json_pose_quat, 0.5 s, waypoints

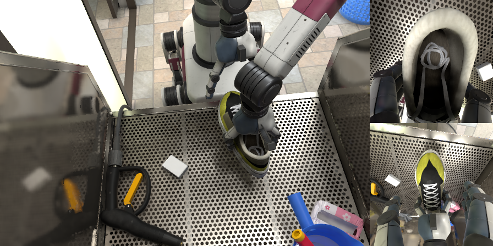R 483 17 347, 29 5 -96, -19 98 0, 126, tips 0 -75 145, 23 74 147, 0 74 147, -23 74 147. L 589 37 247, 0 0 -100, 20 -98 0, 79, tips 0 53 145, 23 -41 147, 0 -44 147, -23 -47 147. Camera 992 -77 986, -54 -6 -84, 5 99 -10
{"right": {"position": [0.483, 0.017, 0.347], "rotation": [0.149, -0.095, 0.984, 0.013], "gripper": 0.126, "thumb": [0.000, -0.075, 0.145], "index": [0.023, 0.074, 0.147], "middle": [0.000, 0.074, 0.147], "ring": [-0.023, 0.074, 0.147]}, "left": {"position": [0.589, 0.037, 0.247], "rotation": [0.001, -0.995, -0.098, 0.000], "gripper": 0.079, "thumb": [0.000, 0.053, 0.145], "index": [0.023, -0.041, 0.147], "middle": [0.000, -0.044, 0.147], "ring": [-0.023, -0.047, 0.147]}}

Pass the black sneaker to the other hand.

{"right": {"position": [0.507, 0.017, 0.264], "rotation": [0.160, -0.090, 0.983, 0.018], "gripper": 0.118, "thumb": [0.000, -0.070, 0.145], "index": [0.023, 0.067, 0.147], "middle": [0.000, 0.067, 0.147], "ring": [-0.023, 0.067, 0.147]}, "left": {"position": [0.589, 0.038, 0.247], "rotation": [0.000, -0.995, -0.098, 0.003], "gripper": 0.064, "thumb": [0.000, 0.020, 0.141], "index": [0.023, -0.023, 0.145], "middle": [0.000, -0.024, 0.145], "ring": [-0.023, -0.028, 0.146]}}
